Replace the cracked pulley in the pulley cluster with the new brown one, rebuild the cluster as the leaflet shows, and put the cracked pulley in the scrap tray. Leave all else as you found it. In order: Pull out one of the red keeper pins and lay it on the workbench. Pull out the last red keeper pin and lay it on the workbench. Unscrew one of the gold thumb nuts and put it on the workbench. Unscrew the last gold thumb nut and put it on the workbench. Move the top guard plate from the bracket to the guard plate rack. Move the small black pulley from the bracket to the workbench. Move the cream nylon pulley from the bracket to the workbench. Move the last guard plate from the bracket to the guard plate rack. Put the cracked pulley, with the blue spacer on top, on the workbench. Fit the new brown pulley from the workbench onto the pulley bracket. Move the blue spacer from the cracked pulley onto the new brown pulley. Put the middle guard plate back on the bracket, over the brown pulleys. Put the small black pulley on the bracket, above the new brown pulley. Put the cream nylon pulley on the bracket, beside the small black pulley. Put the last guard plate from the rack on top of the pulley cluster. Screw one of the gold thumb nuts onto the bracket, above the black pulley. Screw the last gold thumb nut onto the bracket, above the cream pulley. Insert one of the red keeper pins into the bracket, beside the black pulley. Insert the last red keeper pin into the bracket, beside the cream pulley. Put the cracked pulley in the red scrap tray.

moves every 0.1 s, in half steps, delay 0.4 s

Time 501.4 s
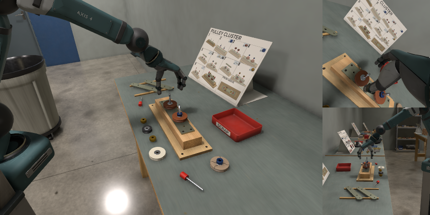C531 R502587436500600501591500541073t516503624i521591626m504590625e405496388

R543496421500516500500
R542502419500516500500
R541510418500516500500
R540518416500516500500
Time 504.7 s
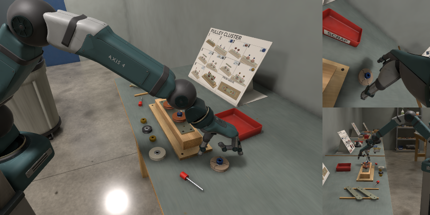C531 R536610368501600500600499495071t515488623i515605624m506543579e431512370

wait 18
R498504501t500510502i500491502
R499508503t500517502i500483502
R499510503501500502500i500484501
R500510504t500511500i500489500
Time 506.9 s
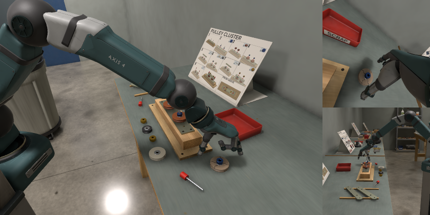C531 R536610368501600500600499495072t515488623i515605624m506544574e431512370

R500510504t500509499i500490499
R500512504t500510500i500489500
R499512503t500511500i500488500
R499512503t500511500i500495500
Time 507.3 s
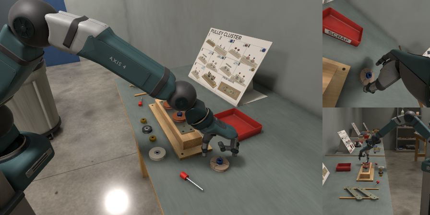C531 R536612368500600500600500495046t515505625i515587626m506544574e432513370

R499512503t500509500i500495500
R498512501t500499500i500496500
R498510501t500503499i500490499m500500498
R498508501i500498500m500500501
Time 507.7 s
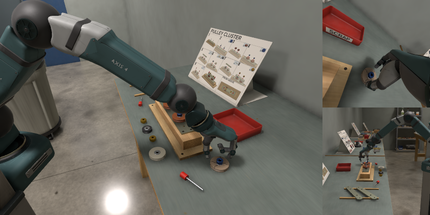C531 R536614369500600500600500495030t515515625i515576625m506544574e433514370

Rt501510499i501494499m500500499
Rt500501500i500503500m500500501
hold
Rm500500501
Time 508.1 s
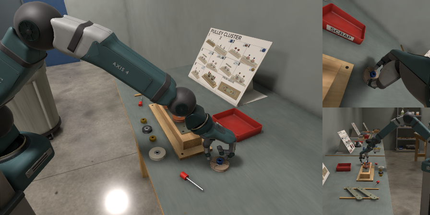C531 R536616369500600500600500495021t515520624i515569625m506544573e434515370

R502500499
R503502496
R502502492
R502502495
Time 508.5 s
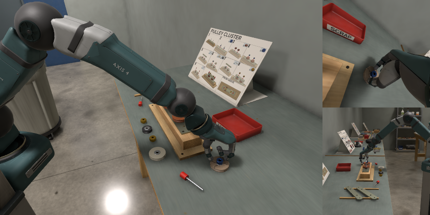C531 R536616369500600500600500495019t515523624i516571625m506544574e434515370

R501502497
hold
R500504500
R500504500
R500504500
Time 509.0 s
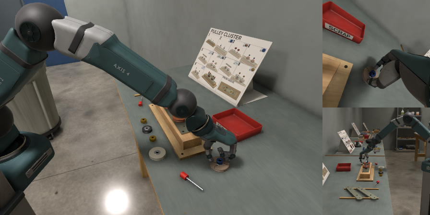C531 R536617368500600500600500495020t515522624i516571625m506544574e434515370

R500504500
R500504500t500501500
R500500500t500507499i500494499m500500499
Rt501513498i501488498m500500497
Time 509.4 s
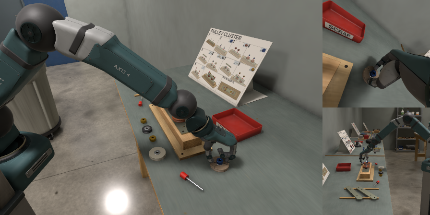C531 R536618368500600500600500495020t515522624i516571625m506544574e435516370

Rt501516497i501486497
Ri501489497m500500497
Rt500510498i501491498m500500497
Ri501490498m500500497
